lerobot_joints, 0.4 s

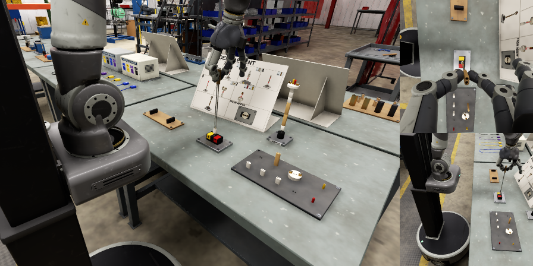R joints -3 1 -8 114 -4 75 -39, 512 36 279, 4 26 -96, 99 8 7, 4, tips 0 -16 175, 30 95 176, 0 11 178, -30 94 176. Torso joints 710. Camera -52 -535 504, 56 66 -50, 77 -64 2
{"j1.pos": -2.8, "j2.pos": 1.3, "j3.pos": -8.0, "j4.pos": 113.8, "j5.pos": -3.5, "j6.pos": 75.3, "j7.pos": -39.4, "grip.pos": 3, "thumb_x.pos": 0.0, "thumb_y.pos": -16.2, "thumb_z.pos": 175.3, "index_x.pos": 30.3, "index_y.pos": 95.3, "index_z.pos": 176.3, "middle_x.pos": 0.0, "middle_y.pos": 11.1, "middle_z.pos": 177.7, "ring_x.pos": -30.3, "ring_y.pos": 94.0, "ring_z.pos": 175.9, "t1.pos": 709.8}

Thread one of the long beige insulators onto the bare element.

{"j1.pos": -2.7, "j2.pos": 1.7, "j3.pos": -8.0, "j4.pos": 115.2, "j5.pos": -2.5, "j6.pos": 73.3, "j7.pos": -39.4, "grip.pos": 0, "thumb_x.pos": 0.0, "thumb_y.pos": -12.0, "thumb_z.pos": 173.1, "index_x.pos": 30.3, "index_y.pos": 95.0, "index_z.pos": 176.4, "middle_x.pos": 0.0, "middle_y.pos": 3.2, "middle_z.pos": 173.9, "ring_x.pos": -30.3, "ring_y.pos": 94.1, "ring_z.pos": 175.8, "t1.pos": 709.8}
